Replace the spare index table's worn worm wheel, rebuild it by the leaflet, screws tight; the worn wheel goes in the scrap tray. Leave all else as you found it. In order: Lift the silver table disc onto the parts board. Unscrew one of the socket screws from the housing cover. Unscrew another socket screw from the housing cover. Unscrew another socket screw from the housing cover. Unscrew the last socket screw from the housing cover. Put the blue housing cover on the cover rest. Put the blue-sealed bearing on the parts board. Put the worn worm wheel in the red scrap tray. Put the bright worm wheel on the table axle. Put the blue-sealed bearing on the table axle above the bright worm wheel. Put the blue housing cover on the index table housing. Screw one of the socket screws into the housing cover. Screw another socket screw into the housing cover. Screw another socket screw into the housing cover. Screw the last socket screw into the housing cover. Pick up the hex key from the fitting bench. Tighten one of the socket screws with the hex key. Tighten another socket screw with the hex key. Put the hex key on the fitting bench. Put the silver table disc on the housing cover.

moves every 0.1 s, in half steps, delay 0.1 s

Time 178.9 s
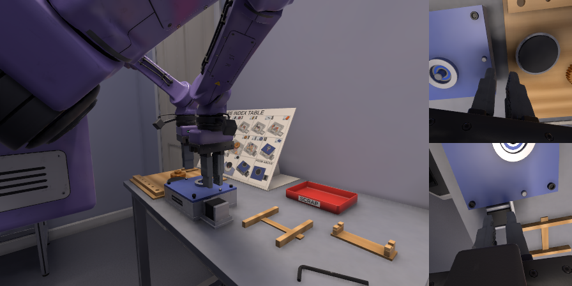C508 R497542377500600500587500549019e517450304 L476542420500600500475500597018e409441444

R526500516500636500500 L474502484500638500500e478546552
R524502517500636500500 L477502482500638500500e483546545
R521500518500636500500 L479502482500638500500e487546540
R520500521500638500500 L480502479500638500500e492546536
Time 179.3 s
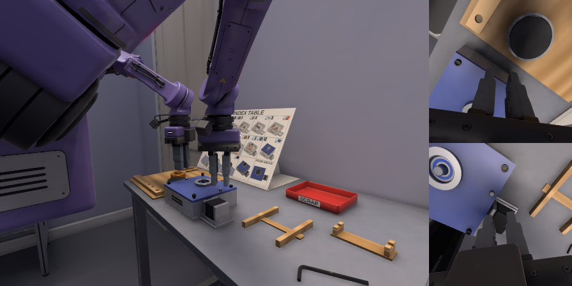C508 R501542379500600500596500471019e511443308 L471542417500600500554500584018e405449453

R518500522500638500500 L480502479500636500500e494546532
R517502525500638500500 L481502476500638500500e497546529
R516502526500636500500 L483502475500638500500e500546525
R514502527500636500500 L486500473500638500500e502544521
